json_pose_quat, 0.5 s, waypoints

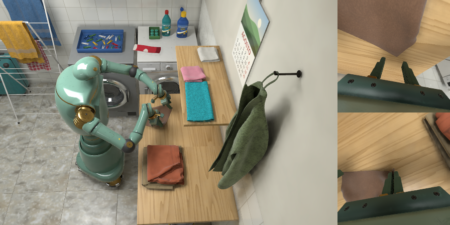R 548 -114 911, 47 -4 -88, -19 -98 -6, 4. L 625 78 903, 47 2 -88, -3 100 0, 46. Base. Camera 490 -1166 2450, 6 60 -80, 100 -6 3
{"right": {"position": [0.548, -0.114, 0.911], "rotation": [0.006, -0.965, 0.102, -0.243], "gripper": 0.004}, "left": {"position": [0.625, 0.078, 0.903], "rotation": [0.242, -0.016, 0.970, 0.004], "gripper": 0.046}, "base": [0.000, 0.000, 0.000]}

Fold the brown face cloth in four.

{"right": {"rotation": [0.008, -0.965, 0.101, -0.244], "gripper": 0.000}, "left": {"position": [0.624, 0.077, 0.888], "rotation": [0.242, -0.024, 0.970, 0.006], "gripper": 0.047}}
